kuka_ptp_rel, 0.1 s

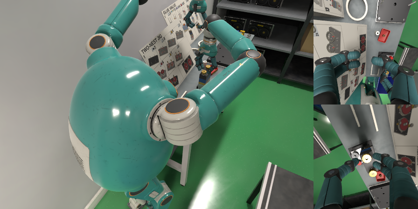R joints 104 22 -72 73 94 -92 -22, 474 68 999, -1 1 -100, -7 100 1, 32, tips 0 -25 146, 12 24 147, -12 24 147. L joints 119 54 -102 56 -61 92 -45, 586 264 1111, -1 -1 -100, 37 -93 0, 23, tips 0 21 129, 12 -19 130, -12 -19 130. Torso joints 475. Base. Camera -222 -502 1619, 40 59 -70, 80 -60 -4

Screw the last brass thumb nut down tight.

R: PTP_REL {A1 0.25, A2 0.15, A3 -0.26, A4 0.16, A5 0.13, A6 0.29, A7 -11.90}
R: GRIP(32.0)
L: PTP_REL {A1 0.14, A2 0.11, A3 0.02, A4 0.15, A5 -0.02, A6 0.02, A7 0.08}
L: GRIP(22.2)
